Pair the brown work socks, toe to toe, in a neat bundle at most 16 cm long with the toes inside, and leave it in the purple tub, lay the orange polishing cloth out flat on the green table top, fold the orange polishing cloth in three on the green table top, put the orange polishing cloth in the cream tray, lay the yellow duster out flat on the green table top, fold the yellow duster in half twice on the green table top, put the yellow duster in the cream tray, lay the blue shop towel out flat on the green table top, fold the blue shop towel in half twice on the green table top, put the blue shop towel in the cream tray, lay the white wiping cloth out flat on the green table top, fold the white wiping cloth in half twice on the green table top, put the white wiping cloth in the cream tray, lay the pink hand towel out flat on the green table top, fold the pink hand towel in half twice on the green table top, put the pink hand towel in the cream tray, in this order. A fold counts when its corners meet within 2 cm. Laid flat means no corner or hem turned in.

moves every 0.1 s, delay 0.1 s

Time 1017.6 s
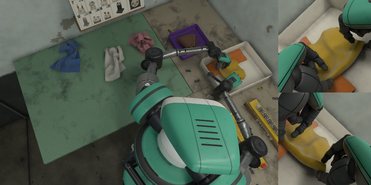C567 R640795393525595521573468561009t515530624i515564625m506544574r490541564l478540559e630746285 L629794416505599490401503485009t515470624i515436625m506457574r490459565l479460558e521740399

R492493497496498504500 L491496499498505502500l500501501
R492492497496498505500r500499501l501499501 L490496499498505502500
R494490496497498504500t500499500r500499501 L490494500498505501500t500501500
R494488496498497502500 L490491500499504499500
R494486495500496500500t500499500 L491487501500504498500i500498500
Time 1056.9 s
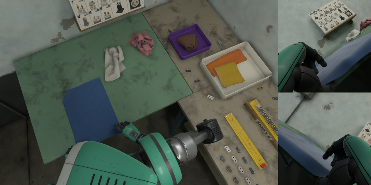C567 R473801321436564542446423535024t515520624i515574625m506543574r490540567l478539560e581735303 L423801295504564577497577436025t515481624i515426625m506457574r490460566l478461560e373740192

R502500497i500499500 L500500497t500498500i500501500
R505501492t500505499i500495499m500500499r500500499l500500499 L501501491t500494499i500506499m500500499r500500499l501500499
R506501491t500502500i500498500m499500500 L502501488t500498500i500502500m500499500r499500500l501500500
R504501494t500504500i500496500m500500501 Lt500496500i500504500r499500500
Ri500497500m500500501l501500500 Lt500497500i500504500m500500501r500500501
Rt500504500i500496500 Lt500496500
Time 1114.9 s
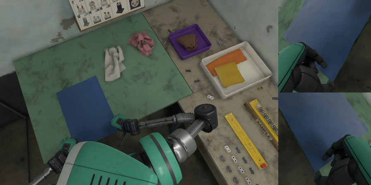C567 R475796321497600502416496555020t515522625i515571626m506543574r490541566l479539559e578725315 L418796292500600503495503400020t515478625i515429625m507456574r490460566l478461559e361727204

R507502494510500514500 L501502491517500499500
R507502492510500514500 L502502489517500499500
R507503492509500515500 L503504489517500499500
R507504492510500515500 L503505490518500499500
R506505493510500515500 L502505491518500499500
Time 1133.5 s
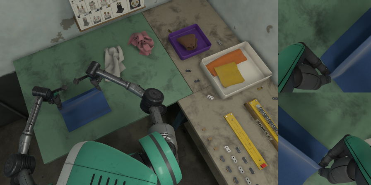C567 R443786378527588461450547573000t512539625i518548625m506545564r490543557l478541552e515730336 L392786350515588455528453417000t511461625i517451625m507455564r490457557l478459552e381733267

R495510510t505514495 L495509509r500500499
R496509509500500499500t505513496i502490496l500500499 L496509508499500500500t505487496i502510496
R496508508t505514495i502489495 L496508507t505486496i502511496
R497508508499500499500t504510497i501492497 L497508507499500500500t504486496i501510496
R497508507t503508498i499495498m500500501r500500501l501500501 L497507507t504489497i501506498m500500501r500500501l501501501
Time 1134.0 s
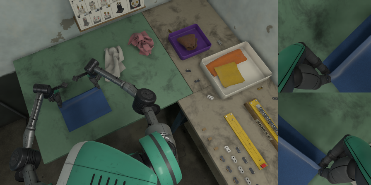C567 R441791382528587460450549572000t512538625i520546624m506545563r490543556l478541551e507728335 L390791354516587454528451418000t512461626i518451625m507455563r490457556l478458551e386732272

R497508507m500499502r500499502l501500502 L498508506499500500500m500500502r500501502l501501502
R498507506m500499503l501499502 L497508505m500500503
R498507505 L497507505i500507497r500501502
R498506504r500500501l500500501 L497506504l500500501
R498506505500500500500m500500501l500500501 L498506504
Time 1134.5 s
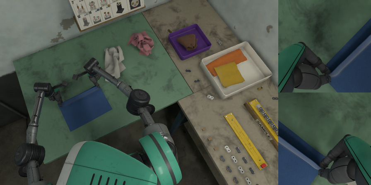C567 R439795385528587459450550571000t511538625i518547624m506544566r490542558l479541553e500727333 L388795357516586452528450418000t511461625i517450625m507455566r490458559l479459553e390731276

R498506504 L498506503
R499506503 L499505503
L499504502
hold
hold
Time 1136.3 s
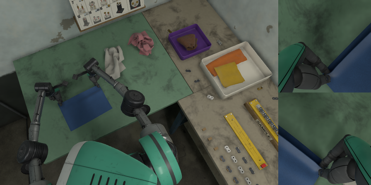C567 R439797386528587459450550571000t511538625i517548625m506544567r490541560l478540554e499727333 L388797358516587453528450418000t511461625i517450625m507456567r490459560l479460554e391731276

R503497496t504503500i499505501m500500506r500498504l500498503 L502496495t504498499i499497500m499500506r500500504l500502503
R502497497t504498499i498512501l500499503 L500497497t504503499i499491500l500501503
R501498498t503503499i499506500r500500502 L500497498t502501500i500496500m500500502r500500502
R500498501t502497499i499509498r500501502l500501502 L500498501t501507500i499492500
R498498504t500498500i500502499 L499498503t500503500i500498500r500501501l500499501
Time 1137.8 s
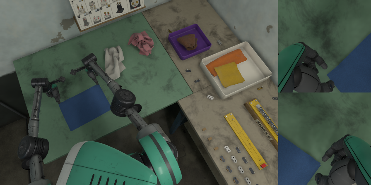C567 R437790391528587460450549571016t515525624i515569625m506544574r490540566l479539560e491719332 L385790362516587453528451418016t515475624i515431625m506456574r490460566l479461559e393726280

R503492495505494505500 L503491496507507501500e476510480
R505491490506493505500 L503490493508508502500
R506488487508491507500 L505488488510509502500
R508485482509489509500 L508485483512511502500
R510484478509488509500 L511484479513511502500
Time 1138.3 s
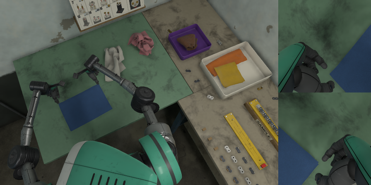C567 R439785388524594474436535569016t515525624i515569625m506544574r490540566l479539560e516728337 L387785359507593465518465408017t515475624i515431625m506456574r490460566l479461559e380732267

R510487480507491507500 L511488481510509501500
R505493489503495504500 L506494489505505500500
R501499497
hold
hold
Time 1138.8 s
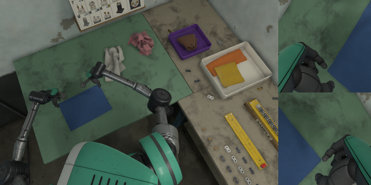C567 R442781382518597484427524564016t515525624i515569625m506544574r490540566l479539560e526731337 L390781353502597476508476403017t515475624i515431625m506456574r490460566l479461559e375734259

R505501486501504501500 L500502500501507500500
R511503472502508501500 L499504499502514500500
R515506466502510501500 L498505498502518499500
R515506468501510501500 L499505498502518499500
R513507470501510501500 L498507498502518499500
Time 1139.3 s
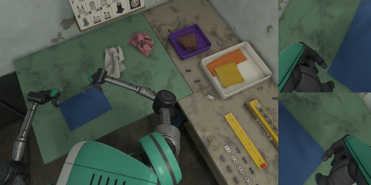C567 R446783372515598485434521572016t515525624i515569625m506544574r490540566l479539560e536735334 L389783353498597478490478403017t515475624i515431625m506456574r490460566l479461559e374734258

R512507472501510500500 L499508499502518499500
R510507474501510500500 L499507499502518499500
R510507476501510501500 L499507499502518499500
R510507478501510501500 L499507498501518499500
R509507480501509501500 L499507499501518499500
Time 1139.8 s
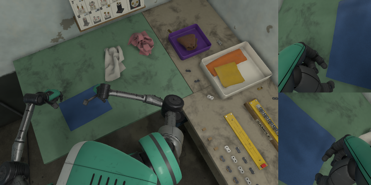C567 R451787359510598485447518583016t515525624i515569625m506544574r490540566l479539560e544738330 L388787353493598482460481410017t515475624i515431625m506456574r490460566l479461559e374735258

R507507483501509500500 L500507499502518499500
R506508485501510500500 L500507499502518499500
R505508488501510501500 L500507499502518499500
R504508490502510501500 L499507500502518499500
R503507494502510501500 L499507499502518499500
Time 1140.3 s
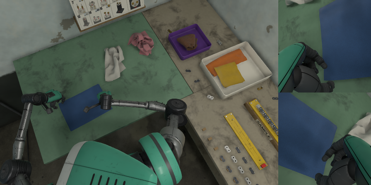C567 R454791351506599486462516591016t515525624i515569625m506544574r490540566l479539560e546742327 L388790353490599488434484427017t515475624i515431625m506456574r490460566l479461559e377735260

R502507495501509501500 L500508499502517499500
R501508498500506500500 L500508499501511500500
R500509499 L501509500
R500508500 L500508500
R500508500 L500508500
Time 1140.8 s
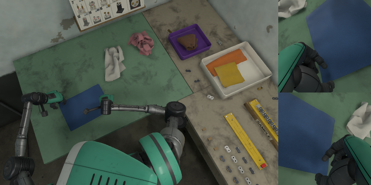C567 R455795350504599486472514595016t515525624i515569625m506544574r490540566l479539560e546744325 L388794353489599492421486441017t515475624i515431625m506456574r490460566l479461559e379736263

R500507500 L500507499
R500506500 L500507499
R500505500 L500505500
R500504500 L500503500
L500502500
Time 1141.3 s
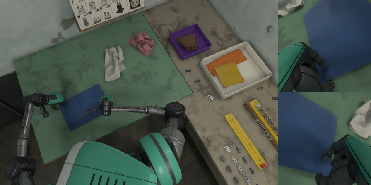C567 R455798350504599487471514595016t515525624i515569625m506544574r490540566l479539560e545745325 L388798353489599492421486441017t515475624i515431625m506456574r490460566l479461559e380737263

hold
Ri500501501 L500501500
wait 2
Ri499501500
hold
R500501500500500500500 Li499498501
R500502500 L500502500
R501502502500498500500 L500503498500498500500
R501502505500496500500i500502500 L500503494500496500500
R501502508500493500500i500502501 L500503490499493500500i500497500e490502486
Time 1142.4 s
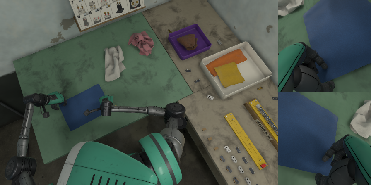C567 R455798350504599487470513594016t515525624i515568625m506544574r490540566l479539560e546745325 L388798353489599492422487439016t515475624i515432626m506456574r490460566l479461559e379737261

R501501510500492500500 L500503488499491500500
R501501512500491500500i500505501 L501503486499490500500
R501501513500490500500 L503503484499490500500
R500501513500488500500i499506501 L504503483499489500500
R500501513500488500500i499506501 L505503482499488500500
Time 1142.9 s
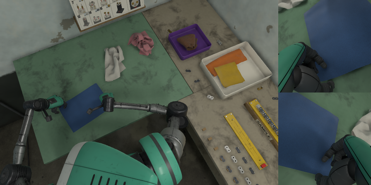C567 R455798355506599488456513589016t514525624i516567625m506544574r490540566l479539560e548742326 L389798346491599491432487428018t515475624i515429625m506456574r490460566l479461559e374739252

R500501514500487500500i499506501 L505503481499487500500i501500500
R500501514499487500500i499506501 L507503480499486500500i501501500
R499501514499486500500 L508503479499486500500
R498502513500486500500i499506501 L510503477499486500500
R497502512500485500500 L512503477499485500500
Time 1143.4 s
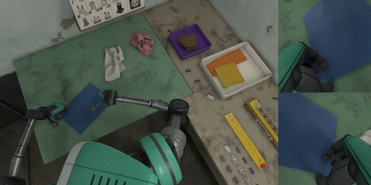C567 R455798362509599489436514576017t514525624i515569626m506544574r490540566l479539560e549739328 L393798337493599489450487414017t515475624i515430625m506456574r490460566l479461559e369741239

R497501511500485500500 L514502476499485500500
R496502511500485500500 L515502476499485500500
R495502510500484500500 L515502477499484500500
R494502508500484500500 L517502477499484500500i500501500
R493502507500484500500i500505500 L519502477499484500500
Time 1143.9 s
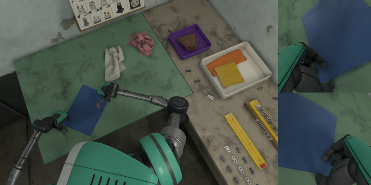C567 R453798367511599493419513557017t515525624i515569626m506544574r490540566l479539560e547737330 L400798326497599488475487404017t515475624i515430625m506456574r490460566l479461559e368742228

R493502505499485500500 L520502477499485500500
R493502504499484500500 L521502478499485500500
R492502503500484500500 L521502478499485500500
R491501501500485500500 L523502478499485500500i500500501e505507492
R491501499500485500500e490496505 L523502479499485500500
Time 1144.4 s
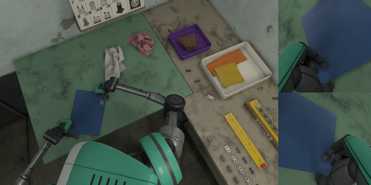C567 R449798369512599496407513533017t514525624i515570625m506544574r490540566l479539560e542736332 L410798315500599487500487401017t515475624i515431625m506456574r490460566l479461559e370745222

R492502498500486500500 L523503479499485500500
R492502497500486500500i500503501 L522503480498486500500
R492502495500487499500 L522503480498487500500
R492502495500487499500i500502501 L522503482499487500500
R492502494499488500500 L521503484499488500500i500501499
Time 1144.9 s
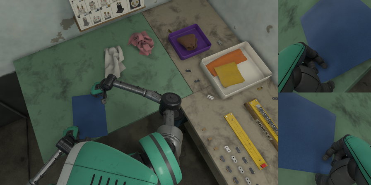C567 R445798368513599499401513511017t514525624i515570625m506544574r490540566l479539560e537735334 L421798306503599488524487404017t515475624i515430626m506456574r490460566l479461559e375750219

R493502494499489500500 L519503485499489499500
R493502493500489499500 L518503486499490499500
R494502493500490499500 L517502487499491500500
R495502493500491500500i500503500 L516502489498492500500
R497502495499494500500 L512502492499493500500
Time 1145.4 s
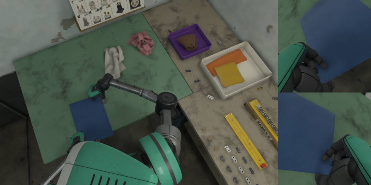C567 R442798365513599501401513493017t514525624i515570626m506544574r490540566l479539560e534735334 L430798299505599488541487410017t515475624i515431625m506456574r490460566l479461559e381756219

R498502497 L506502495
R499502499500499499500 L502502497499499500500
Ri499502501
hold
Li500500501
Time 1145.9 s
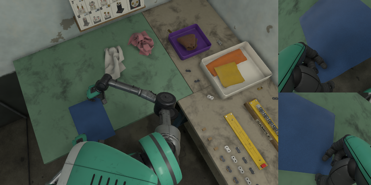C567 R441798364513599502402513488017t514525624i515569625m506544574r490540566l479539560e533736334 L433798298506599488545487412017t515475624i515431625m506456574r490460566l479461559e383758219

hold
R501501500 L500501500
R501497500 L500497500
R500493501i500503500 L500493499i500499500
R500489501 L500491499
R500488499500501501500t501499500i501500499 L500492500501501500500t500501500
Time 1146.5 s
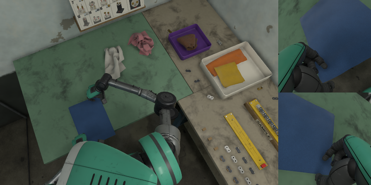C567 R441796364513599502402514488018t514525624i515572626m506544574r490540566l479539560e533735334 L433796297506599488545486412017t515475624i515430626m506456574r490460566l479461559e383758219

R505488495500504503500i500499500 L500495498505505501500
R511489490500508506500t500498500 L499498495510510503500t500502500i500499500
R519489481500511508500 L498500492513513504500t500501500
R525489473500511509500i500501500 L498500490514514504500t500501500i500498500e479477476
R529489466500511509500t500499500 L497501489513514503500
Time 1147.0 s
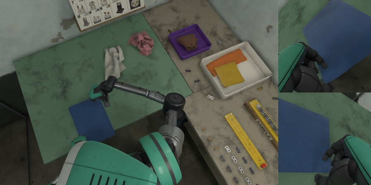C567 R447790357503600501400503502020t515523624i515571626m506544574r490540566l479539560e549734331 L432795296500600503530503405019t515477624i515429626m506456574r490460566l479461559e376751212

R530490463500511509500t500498500 L496501489513513503500t500502500
R528493462500511509500 L497502490513513503500
R525497463500511509500i500501500 L497502492513513503500i500499500
R522501465502510510500 L497502493513511502500
R519504465504509512500 L497502495512508500500
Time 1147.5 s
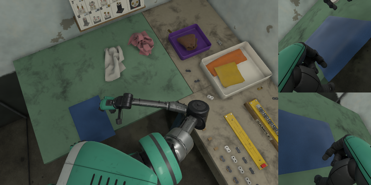C567 R460787339487599504403487521022t515521624i515573626m506544574r490540566l479539560e572729319 L430795292498597526508526404022t515479624i515428626m506456574r490460566l479461559e369739200

R518507465505508514500 L498503495511507499500
R517509464504508514500i500501500 L498503496510506499500t501501500i500499500
R515511465504507513500 L498503496510505500500
R513512468504507512500e518504468 L498502497510505500500t500501500
R511513471504506512500t500499500 L498503498509505499500
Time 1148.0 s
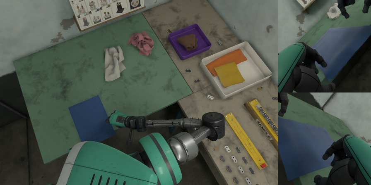C567 R468791322466593514412463531023t515521624i515574626m506544574r490540566l479539560e585727304 L429796291502590543498543410023t515480624i515427626m506456574r490460566l479461559e368733195

R509512474505507512500 L498503498509505499500
R509513477505507512500t500498500e510523441 L499504498509505500500t500501500i500499500
R507511484504507510500 L500503498508505500500
R503508490503505509500e497524432 L500503499507504500500
R499505495503505509500 L499502499506504499500
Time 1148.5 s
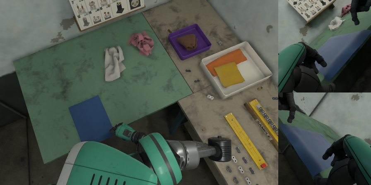C567 R470795312450583524425445536025t515519624i515574626m506544574r490540566l479539560e589737277 L429797290506583555491555417025t515480624i515426626m506456574r490460566l479461559e368731193

R502509497503504506500i500501500 L499503499506503499500
R504511498503503504500e447524392 L500504499506501499500
R503511498503502504500e440516412 L501504500506500499500
R501508498503501505500 L501504500506500499500i500501500
R497507499504500507500 L502506502507500499500t500501500i500499500
